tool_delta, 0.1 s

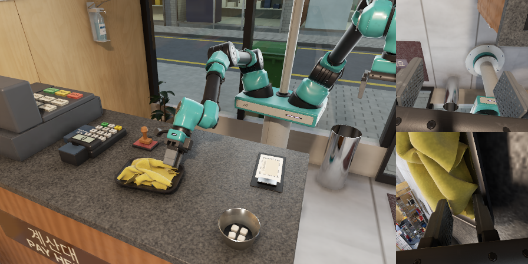R -92 522 703, -30 70 -65, 29 72 64, 29. L 511 276 673, 0 100 0, -83 0 55, 94. Camera 1423, 0 50 87, 100 1 0

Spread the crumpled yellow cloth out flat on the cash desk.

R499501498498500500501 L500500500
